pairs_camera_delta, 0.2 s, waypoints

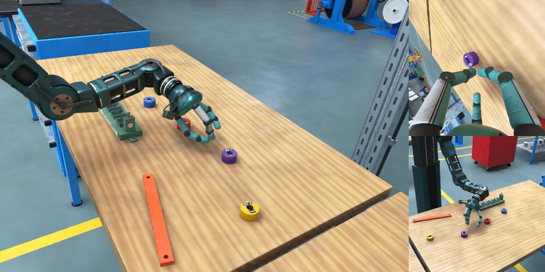R 12 -1 919, 57 79 21, -45 8 89, 40, tips 0 -10 152, 9 5 152, -55 32 152. Base. Camera 551, 6 -84 -54

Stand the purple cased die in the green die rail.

position x=+13 y=+17 z=-9 rotation rx=-0.4 ry=+0.2 rz=-0.3 grip=+1 thumb thumb_x=+0 thumb_y=+0 thumb_z=+0 index index_x=+0 index_y=+0 index_z=+0 middle middle_x=+0 middle_y=+0 middle_z=+0 | base forward=+0 left=+0 turn_left=+0.0
